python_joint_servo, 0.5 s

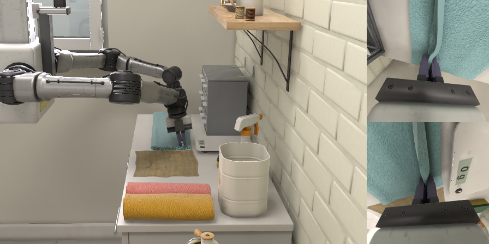R joints 93 14 -110 80 87 -68 -23, 604 -34 845, 17 0 -98, 99 0 17, 4. L joints 80 56 -89 84 80 -74 -61, 599 404 845, 17 0 -99, -99 -1 -17, 4. Torso joints 246. Base. Camera 539 -1895 1481, 4 96 -29, 100 -3 1
right.servo_j([1.623, 0.252, -1.912, 1.396, 1.512, -1.190, -0.395])
right.gripper.move(0.004)
left.servo_j([1.389, 0.978, -1.546, 1.464, 1.398, -1.286, -1.057])
left.gripper.move(0.004)
torso.move(0.246)
base.move(0.000, 0.000, 0.000)

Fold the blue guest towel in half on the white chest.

right.servo_j([1.623, 0.252, -1.912, 1.397, 1.513, -1.191, -0.396])
right.gripper.move(0.044)
left.servo_j([1.389, 0.979, -1.545, 1.464, 1.398, -1.288, -1.057])
left.gripper.move(0.046)
